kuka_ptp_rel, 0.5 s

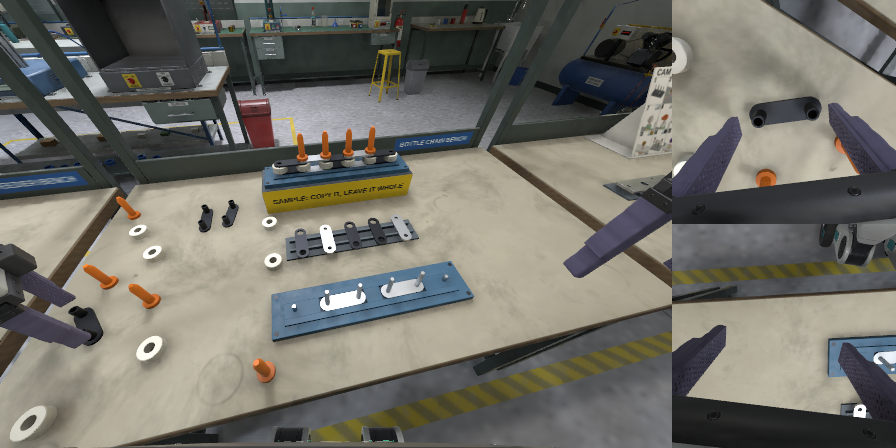R joints 107 84 -76 120 -72 115 -140, 315 -389 198, 0 0 -100, 0 100 0, 128. L joints 91 100 -91 118 90 -90 -22, 305 476 45, 0 0 -100, 64 77 -1, 99. Torso joints 330. Base. Camera 150 0 450, 69 0 -72, 0 -100 0

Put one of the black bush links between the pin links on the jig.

L: PTP_REL {A1 -2.42, A2 -0.34, A3 -2.32, A4 -0.23, A5 -1.84, A6 4.36, A7 0.18}
